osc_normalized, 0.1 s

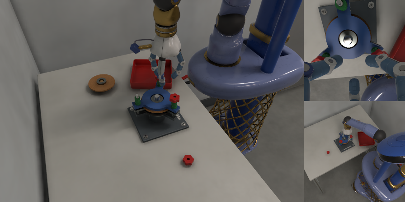R 425 196 175, 0 1 -100, -58 -81 -1, 42, tips 0 -29 147, 25 14 147, -25 14 146. Camera 673 758 647, -25 -68 -69, -94 35 -1

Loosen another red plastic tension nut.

[-0.002, -0.078, -0.009, -0.004, 0.007, -0.153, 0.41, 0.000, 0.000, 0.000, 0.000, 0.000, 0.000, 0.000, 0.000, 0.000]
